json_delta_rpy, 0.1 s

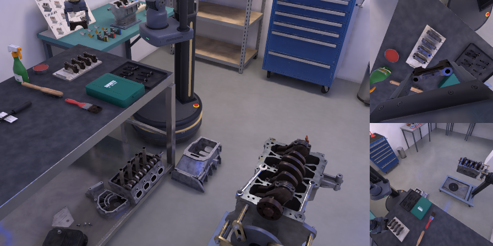R 641 161 1092, 0 0 -100, -98 19 0, 95. Base. Camera 1166 2156 1864, -43 -68 -60, -85 52 2

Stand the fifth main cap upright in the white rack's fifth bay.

{"arm": {"grip": 0.77}, "base": {"forward": 19.9, "left": 0.8, "turn_left": 0.4}}
